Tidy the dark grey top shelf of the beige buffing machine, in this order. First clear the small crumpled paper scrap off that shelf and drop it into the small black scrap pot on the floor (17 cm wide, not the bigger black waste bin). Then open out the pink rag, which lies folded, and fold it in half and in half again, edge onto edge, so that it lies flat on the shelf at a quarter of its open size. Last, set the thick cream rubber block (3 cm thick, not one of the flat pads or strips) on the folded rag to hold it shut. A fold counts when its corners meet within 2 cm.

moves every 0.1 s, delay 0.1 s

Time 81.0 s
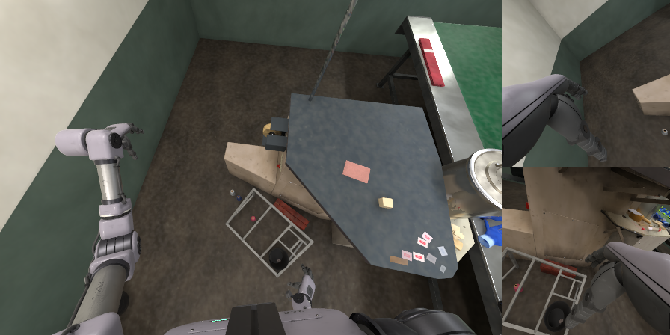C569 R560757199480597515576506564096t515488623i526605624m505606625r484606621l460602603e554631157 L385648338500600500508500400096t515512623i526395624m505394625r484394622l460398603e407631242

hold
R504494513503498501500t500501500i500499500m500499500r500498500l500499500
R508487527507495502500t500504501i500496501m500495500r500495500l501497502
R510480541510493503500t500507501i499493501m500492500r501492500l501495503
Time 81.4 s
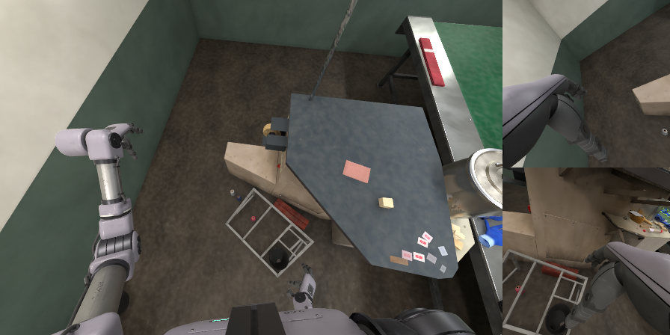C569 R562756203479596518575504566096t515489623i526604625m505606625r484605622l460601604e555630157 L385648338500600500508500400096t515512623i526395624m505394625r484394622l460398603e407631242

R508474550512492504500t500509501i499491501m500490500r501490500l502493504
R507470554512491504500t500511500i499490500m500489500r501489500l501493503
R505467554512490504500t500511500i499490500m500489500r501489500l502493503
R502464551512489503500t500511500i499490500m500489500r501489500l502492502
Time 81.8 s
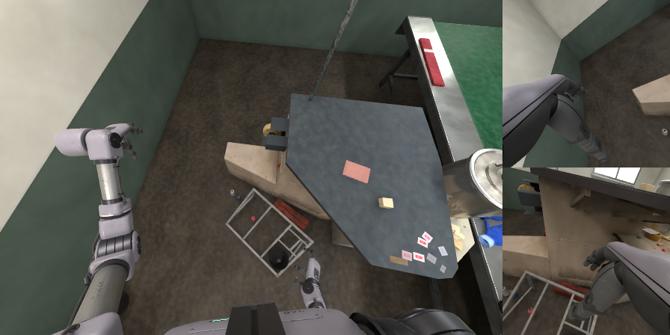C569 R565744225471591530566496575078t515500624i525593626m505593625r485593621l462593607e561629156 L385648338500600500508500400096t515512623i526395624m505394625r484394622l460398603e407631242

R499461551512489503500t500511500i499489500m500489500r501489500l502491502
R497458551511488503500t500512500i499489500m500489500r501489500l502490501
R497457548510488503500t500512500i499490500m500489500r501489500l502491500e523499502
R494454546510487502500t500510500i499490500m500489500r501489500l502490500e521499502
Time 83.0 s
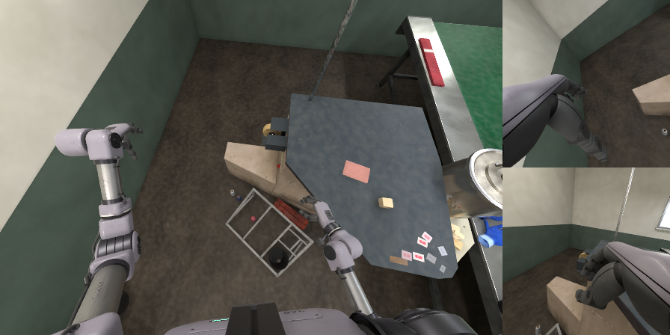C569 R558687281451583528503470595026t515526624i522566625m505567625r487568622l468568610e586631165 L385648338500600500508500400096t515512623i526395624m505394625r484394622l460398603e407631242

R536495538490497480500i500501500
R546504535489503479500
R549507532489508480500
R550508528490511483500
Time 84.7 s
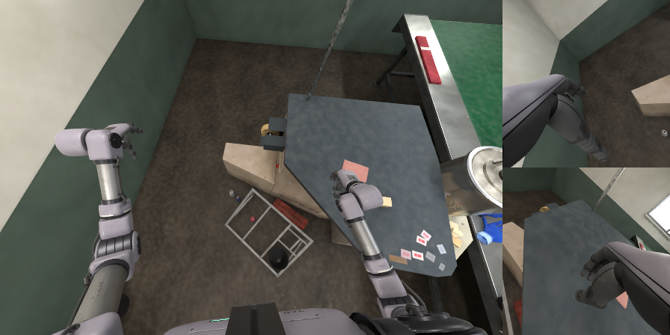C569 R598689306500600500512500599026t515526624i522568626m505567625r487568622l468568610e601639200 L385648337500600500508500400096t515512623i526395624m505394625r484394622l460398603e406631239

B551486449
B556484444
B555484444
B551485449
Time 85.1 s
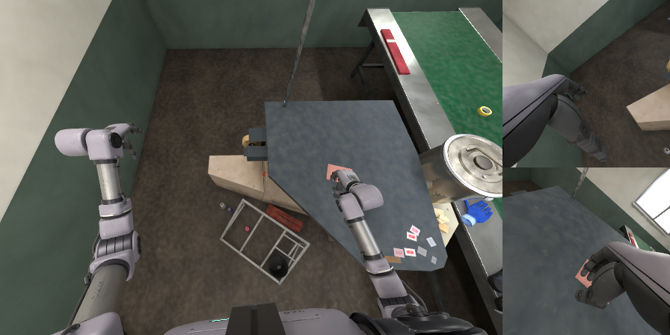C569 R598689306500600500512500599026t515526624i522568626m505567625r487568622l468568610e601639199 L385648338500600500508500400096t515512623i526395624m505394625r484394622l460398603e405631237

B543488457
R500500500 B530492470
B515496484
hold
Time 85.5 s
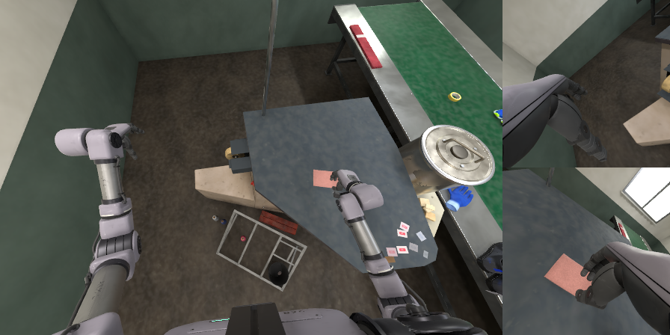C569 R598688306500600500512500599026t515526624i522568626m505567625r487568622l468568610e601639200 L385648338500600500508500400096t515512623i526395624m505394625r484394622l460398603e406631240

hold
hold
hold
hold
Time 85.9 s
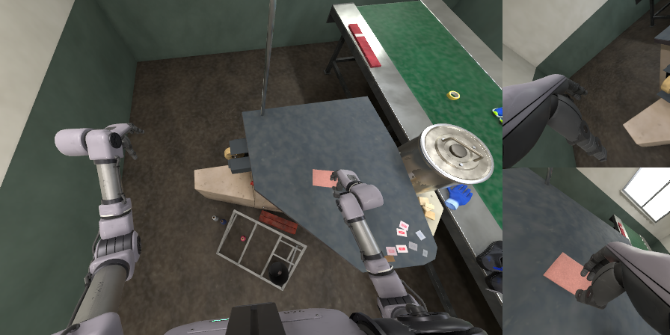C569 R598689306500600500512500599026t515526624i522568626m505567625r487568622l468568610e601639200 L385648338500600500508500400096t515512623i526395624m505394625r484394622l460398603e407631242

R500501500
R498509504
R495517507
R494522507
R495523506
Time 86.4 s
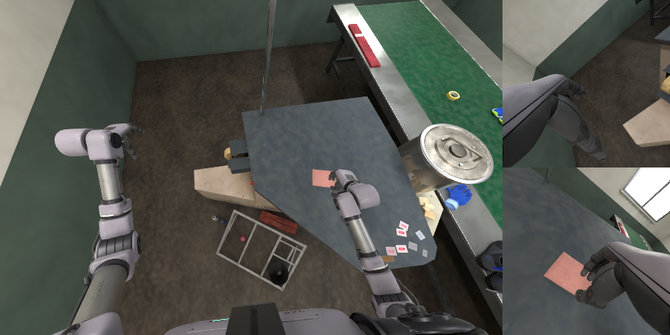C569 R597693308500600500512500599026t515526624i522568626m505567625r487568622l468568610e595642203 L385648338500600500508500400096t515512623i526395624m505394625r484394622l460398603e407631242

R498522503
R499518501
R500511500
hold
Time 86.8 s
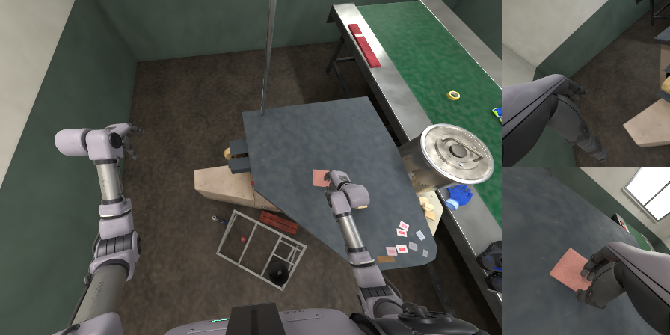C569 R596701309500600500512500599026t515526624i522568626m505567625r487568622l468568610e591644204 L385648338500600500508500400096t515512623i526395624m505394625r484394622l460398603e407631242

hold
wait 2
R500501500
R500502500
R500502500
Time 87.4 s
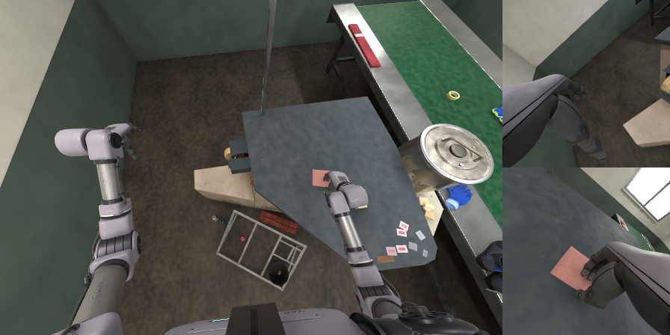C569 R596702309500600500512500599026t515526624i522568626m505567625r487568622l468568610e590645204 L385648338500600500508500400096t515512623i526395624m505394625r484394622l460398603e407631242

R500502500
R500503500
Rt500501500i500497500m500498500r500498500l501497500
R500503499t500504500i500495500m500495500r500495500l501494500
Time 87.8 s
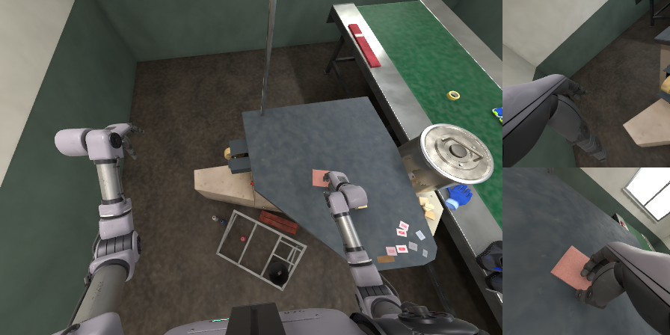C569 R596703309500600501512500599026t515526624i522567625m505567625r487568622l468568610e590645204 L385648338500600500508500400096t515512623i526395624m505394625r484394622l460398603e407631242

hold
R500503498499501500500t500504500i499494500m500495500r500495500l501494500
Rt500504500i500495500m500495500r500495500l501494500
Ri500495500m500495500r500495500l501494500
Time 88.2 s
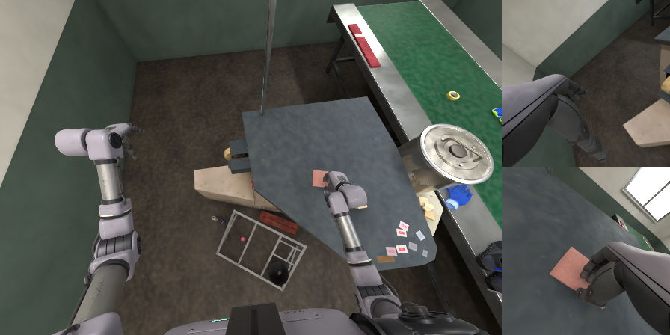C569 R596703310500600501512499599017t515530624i522562625m505562625r488563622l469562610e589645204 L385648338500600500508500400096t515512623i526395624m505394625r484394622l460398603e407631242

Rt499504500i499494500m500495500r500495500l501494500
R500502498t499504500i499495500m500495500r500495500l501494500
Rt500504500i499494500m500495500r500495500l501493499
R500503498t500505500i499494500m500495500r500495500l501494499
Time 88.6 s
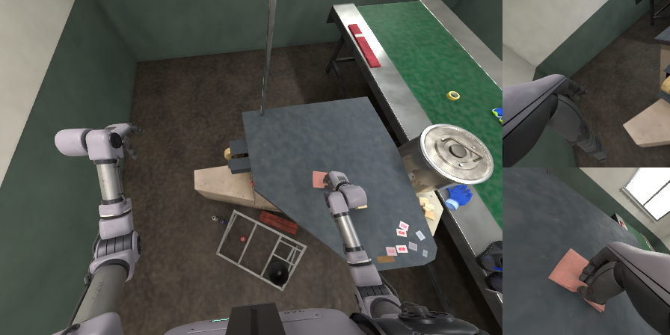C569 R596703310500600501513499599007t515534624i521556626m505556625r488557622l470555610e589645204 L385648338500600500508500400096t515512623i526395624m505394625r484394622l460398603e407631242

Rt500506500i499493499m500495500r500495500
Rt500507500i499493498m500494500r500495500
Rt501503499i500497499m500494500r500495500
R501503498t501510498i499493498m500498499r500496500
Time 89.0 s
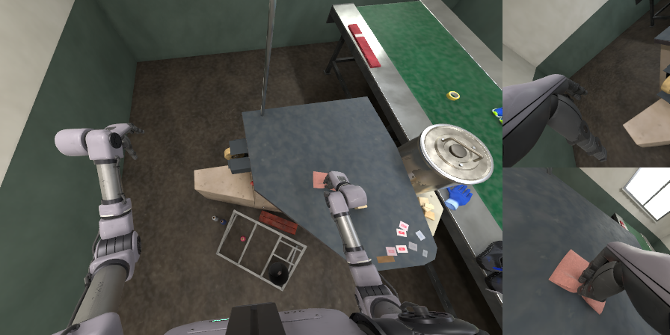C569 R596703310500600501513500599000t514535626i521551626m505550626r489550622l472549609e589645204 L385648338500600500508500400096t515512623i526395624m505394625r484394622l460398603e407631242

Rt502514496i499492497m500498498
Rt502518495i499490497m500497498
R500502499
R500502499m500496498
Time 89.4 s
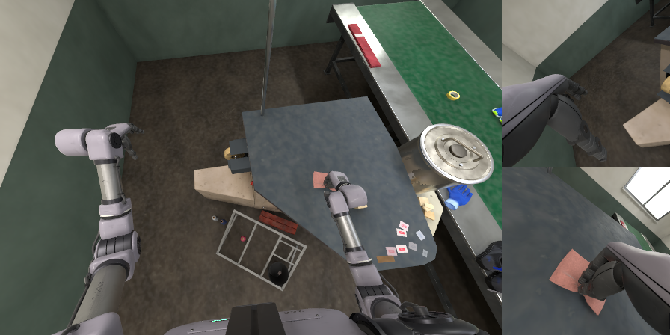C569 R596703309500600500513500599000t514536626i521550626m505550626r489547622l472549609e590645204 L385648338500600500508500400096t515512623i526395624m505394625r484394622l460398603e407631242

hold
Rm500495498
hold
R500499500
R500491502t502518494
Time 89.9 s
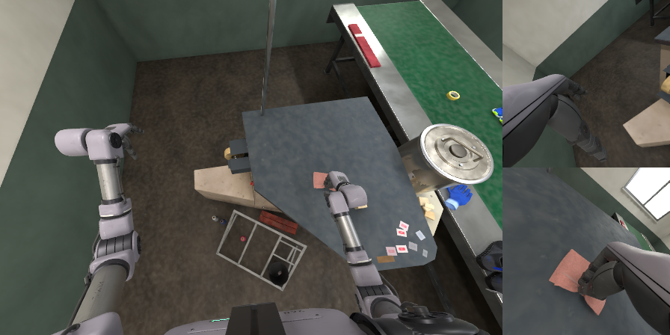C569 R596703309500600500513500599000t514536626i520548625m505550626r489547622l472549609e590645204 L385648338500600500508500400096t515512623i526395624m505394625r484394622l460398603e407631242

R501483504
R501480506
R501482505
R500489503
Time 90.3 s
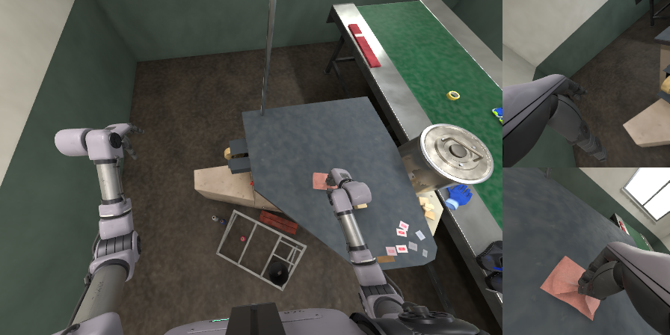C569 R596696311500600500513500599000t514536626i520548625m505550626r489547622l472549609e592644205 L385648338500600500508500400096t515512623i526395624m505394625r484394622l460398603e407631242

R500496501
hold
hold
hold
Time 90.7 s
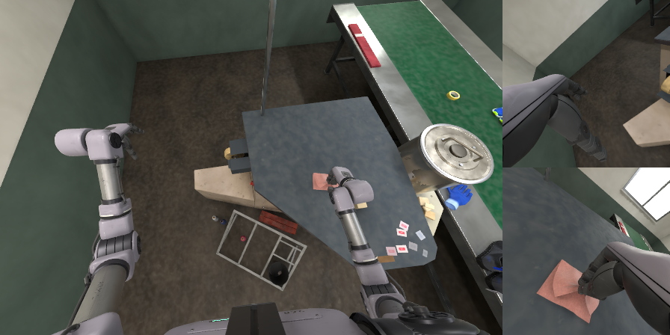C569 R596694312500600500513500599000t514536626i520548625m505550626r489547622l472549609e593644206 L385648338500600500508500400096t515512623i526395624m505394625r484394622l460398603e407631242

hold
hold
hold
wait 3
R502492511500499500500
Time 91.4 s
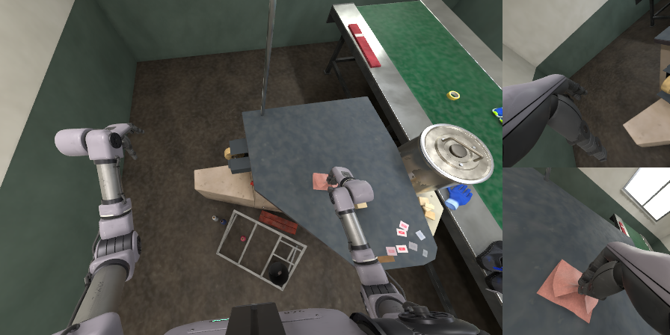C569 R596694312500600500513500599000t514536626i520548625m505550626r489547622l472549609e593644206 L385648338500600500508500400096t515512623i526395624m505394625r484394622l460398603e407631242

R503485523
R504486533496499500500
R503492536492499500500
R503500538488500501500
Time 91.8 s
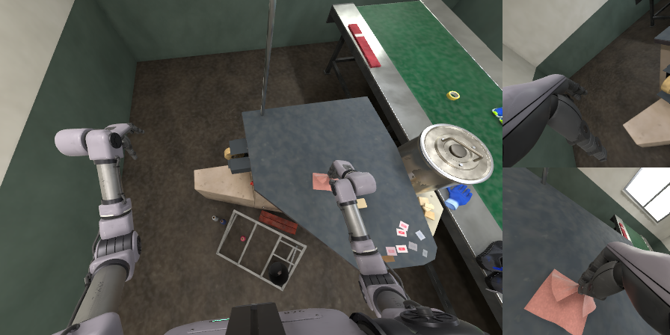C569 R597690320500600498512502599000t514536626i520548625m505550626r489547622l472549609e593644215 L385648338500600500508500400096t515512623i526395624m505394625r484394622l460398603e407631242

R504509536486500501500
R504516534486500501500
R503521532487500501500
R502521525489500501500
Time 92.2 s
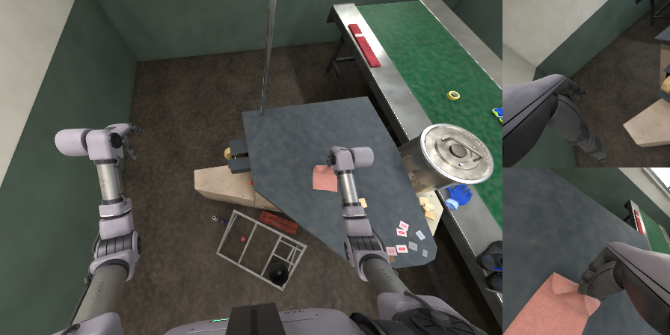C569 R599693335497598478511522597000t513536626i520548625m505550626r489547622l472549609e586642242 L385648338500600500508500400096t515512623i526395624m505394625r484394622l460398603e407631242

R501519519492500500500
R501511510496500500500
hold
hold
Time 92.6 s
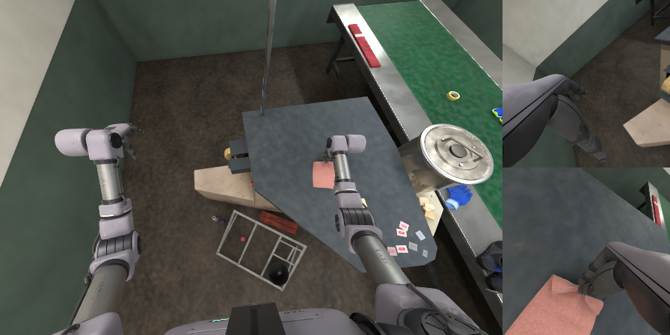C569 R599701343496594466510534593000t513536626i520548625m505550626r489547622l472549609e580635259 L385648338500600500508500400096t515512623i526395624m505394625r484394622l460398603e407631242

hold
hold
hold
Rt502512496i500499499m500499498r500504500l499504501
Rt502502498i501508501m500506499r499508500l498510501
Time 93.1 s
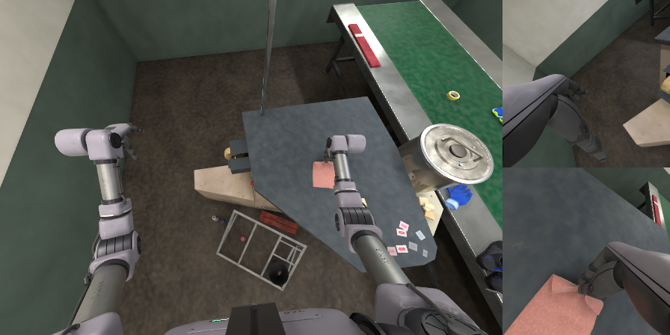C569 R600701343496594466510534593000t513536626i520548625m505550626r489547622l472549609e580635259 L385648338500600500508500400096t515512623i526395624m505394625r484394622l460398603e407631242

Rt502496499i501511501m500511500r499512500l497513500
Rt502495499i501515500m500510499r499508500l498509500
Ri501510499m500506500r499508500l499506500
hold
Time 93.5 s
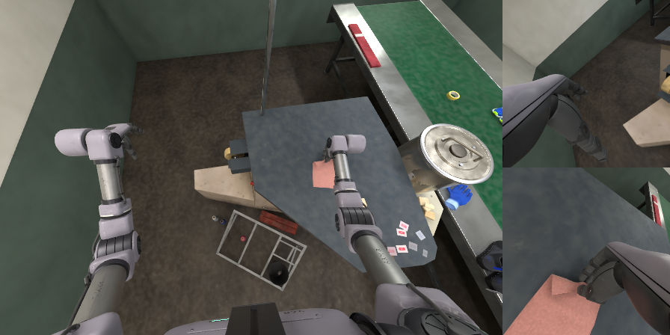C569 R600701343496594466510534593011t515533624i521558625m505560625r488558622l469561609e580635259 L385648338500600500508500400096t515512623i526395624m505394625r484394622l460398603e407631242

Ri500501500
Rr500501500
hold
hold
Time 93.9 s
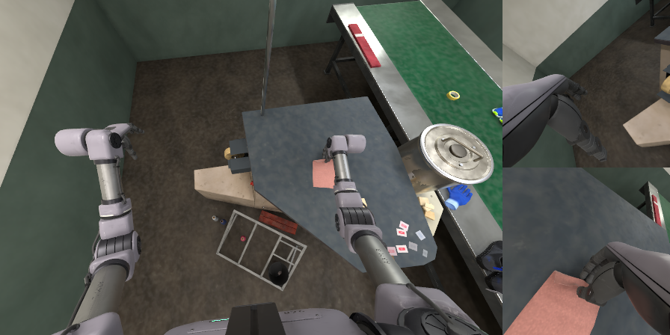C569 R600701343496594466510534593014t515532624i522562625m505561625r488562622l469563610e580635259 L385648338500600500508500400096t515512623i526395624m505394625r484394622l460398603e407631242

hold
R501500510505500499500t500497500i500503500m500503500r500503500l499503500
R502499520511500498500t500494500i501506500m500506500r499506500l499506500
R502492523515500498500
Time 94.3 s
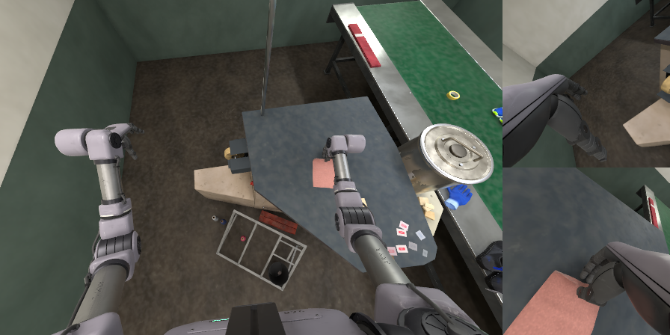C569 R600701346497596471511529595017t515531624i522563625m505563625r488563622l468564610e580635259 L385648338500600500508500400096t515512623i526395624m505394625r484394622l460398603e407631242

R501482518517501498500
R501472506517501498500r500501500
R500467491515500498500
R499477472509500499500
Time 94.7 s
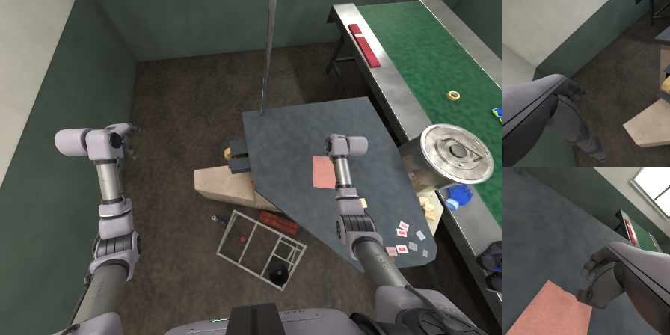C569 R601692352500600495512505599026t515526624i522567625m505567625r487568622l467569610e581638254 L385648338500600500508500400096t515512623i526395624m505394625r484394622l460398603e407631242

R497492458
R496500452
R496502450
R497503451
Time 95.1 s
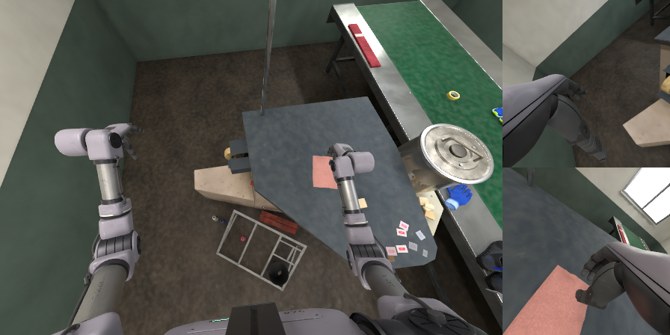C569 R599688335501600500512500599026t515526624i522567625m505567625r487568622l467569610e588644233 L385648338500600500508500400096t515512623i526395624m505394625r484394622l460398603e407631242

R497502451
R497502451
R497502453
R497502460
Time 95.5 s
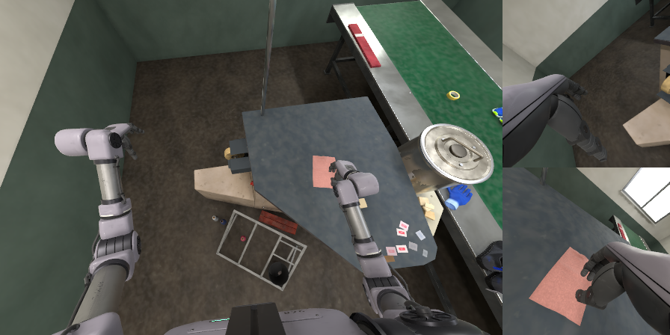C569 R598688314501600500512500599026t515526624i522567625m505567625r487568622l467569610e595643211 L385648338500600500508500400096t515512623i526395624m505394625r484394622l460398603e407631242

R498501469
R499501484
hold
hold
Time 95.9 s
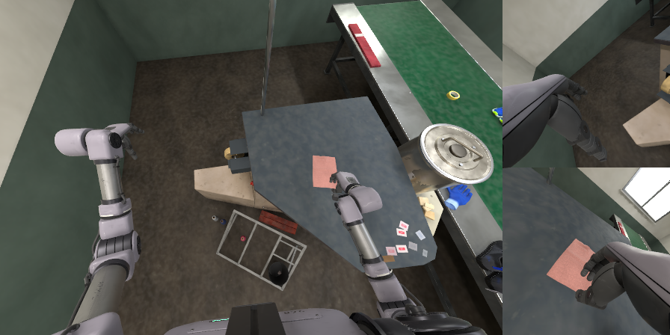C569 R597689303501600500512500599026t515526624i522567625m505567625r487568622l467569610e600639198 L385648338500600500508500400096t515512623i526395624m505394625r484394622l460398603e407631242

hold
R499508506
R497516512501500500500
R495521513
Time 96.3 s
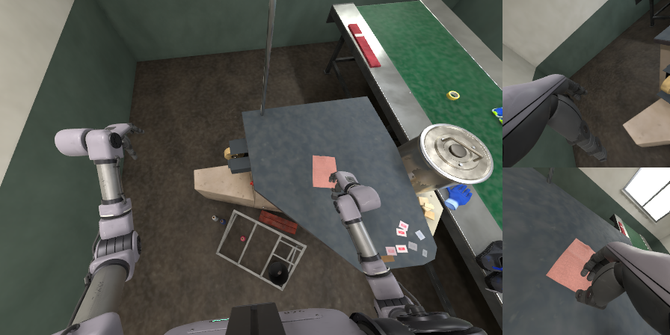C569 R597691305500600500512500599026t515526624i522567625m505567625r487568622l467569610e599640199 L385648338500600500508500400096t515512623i526395624m505394625r484394622l460398603e407631242

R496524511
R498522506
R499519502
R500511500
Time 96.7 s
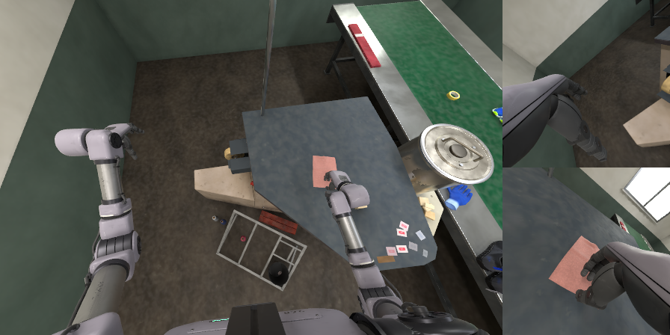C569 R595700309500600500512500599026t515526624i522567625m505567625r487568622l467569610e591644204 L385648338500600500508500400096t515512623i526395624m505394625r484394622l460398603e407631242

hold
hold
hold
R500500500500500501500
R500501500
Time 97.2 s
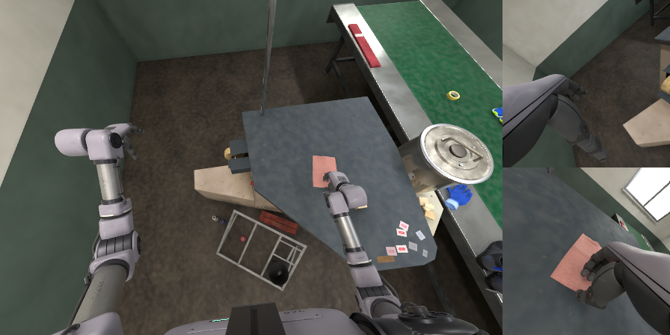C569 R595702309500600500512500599026t515526624i522567625m505567625r487568622l467569610e589645204 L385648338500600500508500400096t515512623i526395624m505394625r484394622l460398603e407631242

R501502500
R500503500
R500503500
hold
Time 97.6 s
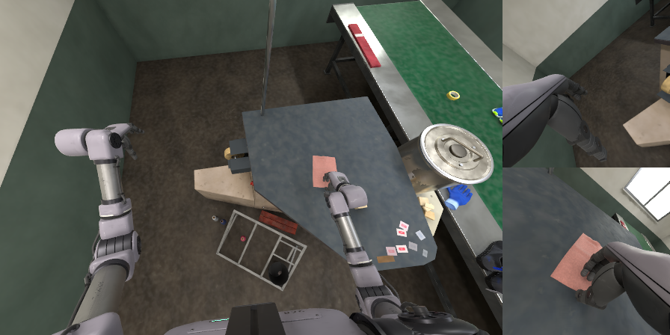C569 R595703309500600500512500599026t515526624i522567625m505567625r487568622l467569610e590645204 L385648338500600500508500400096t515512623i526395624m505394625r484394622l460398603e407631242

R500502500t500501500i500499500m500498500r500498500l500498500
Rt500504500i500496500m500495500r500495500l501495500
Rl501495500
Rt500504500i500496500m500495500r500495500l501494500
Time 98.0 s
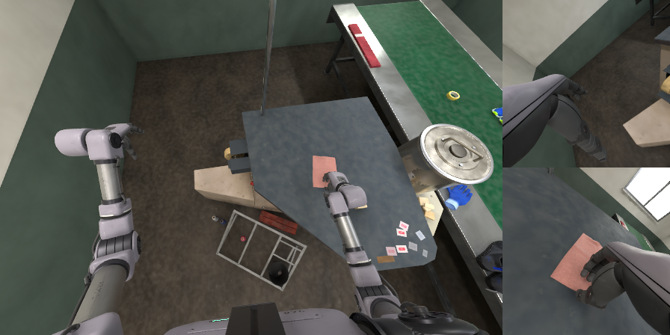C569 R595703309500600501512499599022t515528624i522565625m505564625r488565622l468566610e589645204 L385648338500600500508500400096t515512623i526395624m505394625r484394622l460398603e407631242

R500502499t500504500i500496500m500495500r500495500l501494500
Ri500496500r500495500l501494500
Rt500504500i500496500m500495500r500495500l501494500
Rt500505500i500496500m500495500r500495500l501494500
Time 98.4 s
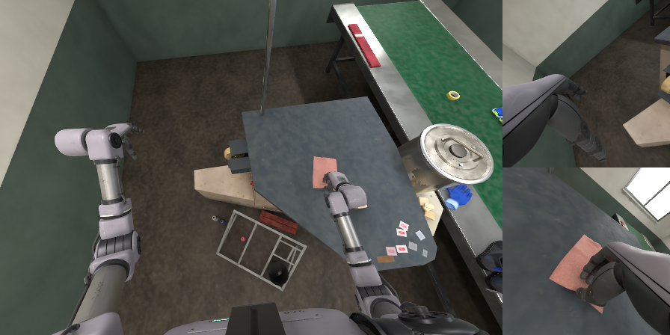C569 R595703309500600500512500599015t515530624i522560625m505559625r488559622l470559610e589645204 L385648338500600500508500400096t515512623i526395624m505394625r484394622l460398603e407631242

Rt500506500i500496500m500495500r500495500l501494500
Rt500507500i500496500m500495500r500495500l501494500
Rt500508499i500496500m500495500r500495500l501494499
Rt500509499i500496500m500495500r500495500
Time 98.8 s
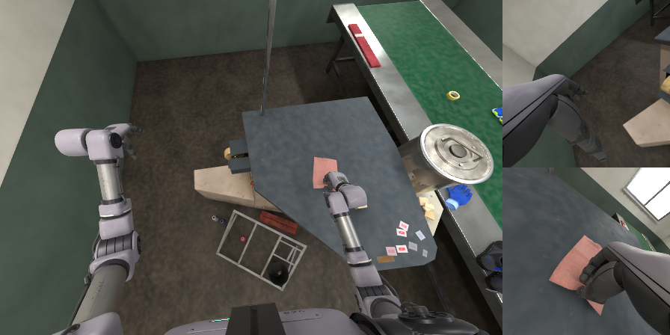C569 R595703309500600500512500599007t515532625i521556625m505553625r489553622l471552610e589645204 L385648338500600500508500400096t515512623i526395624m505394625r484394622l460398603e407631242

R500502500t500509499i500495500m500495500r500495500
Ri500495500m500496500r500496500l500499500
Rt500507500i500495500
Rt500507499m500499499
